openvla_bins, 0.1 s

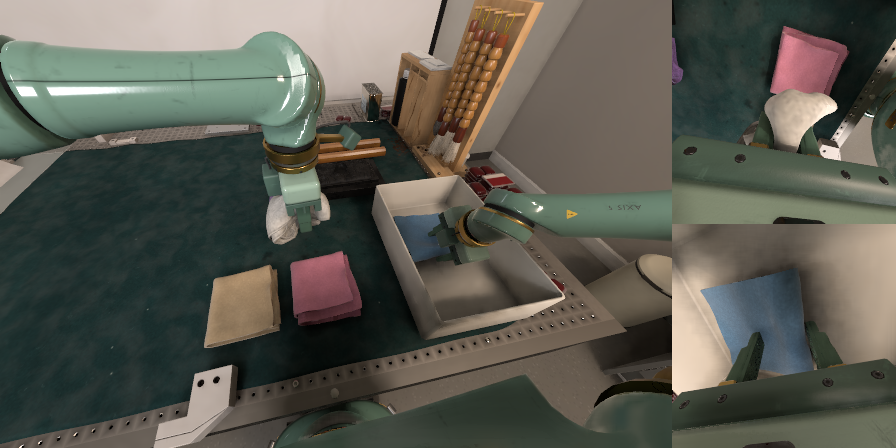R 247 52 543, -8 31 95, 18 94 -29, 52. L -56 -8 393, 0 64 77, 25 74 -62, 18. Base. Camera 1289, 0 -65 -76

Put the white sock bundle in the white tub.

129 128 127 127 128 128 121 128 128 128 128 128 128 30 128 128 128
